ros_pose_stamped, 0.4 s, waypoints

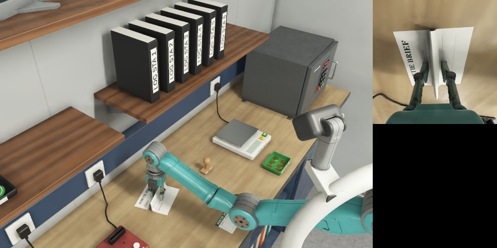R 752 622 916, 0 0 -100, -46 -89 0, 28. Camera -235 647 2029, 79 -12 -60, -14 -99 1
pose: {position: {x: 0.7518, y: 0.6224, z: 0.9161}, orientation: {x: -0.972, y: 0.236, z: 0.002, w: 0.000}}
gripper: {position: 0.0283}

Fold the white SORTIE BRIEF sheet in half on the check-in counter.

pose: {position: {x: 0.7513, y: 0.6223, z: 0.9262}, orientation: {x: -0.972, y: 0.236, z: 0.003, w: -0.001}}
gripper: {position: 0.0153}
